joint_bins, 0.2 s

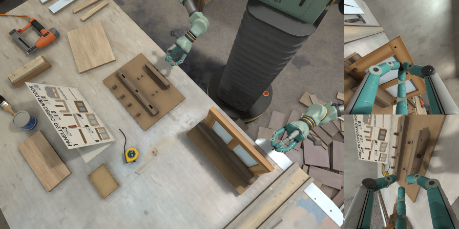R joints 23 65 -67 127 8 -86 -38, 464 -371 144, 83 -24 -50, -36 45 -81, 26, tips 0 -21 146, 18 11 146, -18 10 146. L joints 57 62 -94 104 -53 -46 -29, 613 281 269, 94 -34 2, -1 3 100, 8, tips 0 11 146, 11 -7 146, -10 -5 146. Torso joints 488. Base. Camera 983 67 1157, -25 -23 -94, -58 81 -4

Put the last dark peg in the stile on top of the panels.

113 123 117 95 59 133 144 47 128 128 128 128 128 128 128 128 128 133 122 129 118 140 130 118 0 128 128 128 128 128 128 129 129 127 128 128 128 128
